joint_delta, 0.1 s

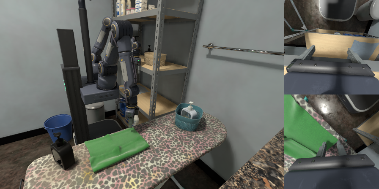R joints 89 26 4 121 -16 13 -31, 86 -516 687, 0 0 -100, 64 77 0, 34. L joints -44 37 -3 99 -16 58 51, 375 -48 892, 0 0 -100, 0 100 0, 110. Torso joints 429. Camera -237 -1126 1197, 50 77 -41, 85 -53 4

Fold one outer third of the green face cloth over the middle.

R500501500500500499500500
